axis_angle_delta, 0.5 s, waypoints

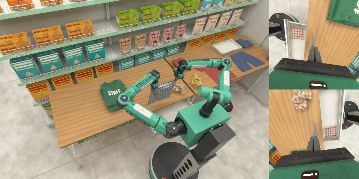R 537 -132 1136, 6 6 -100, -100 0 -6, 2. L 537 132 1122, 7 -4 -100, 100 0 7, 2. Base. Camera -292 762 2359, 56 -30 -77, -43 -90 4

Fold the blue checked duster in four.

right position: -0.1 -0.4 -0.6; rotation: -0.74 0.67 -0.03 1.0; gripper: 0.0
left position: -0.1 0.3 -1.3; rotation: 0.81 0.56 0.17 1.1; gripper: 0.0
base: 0.0 0.0 0.0
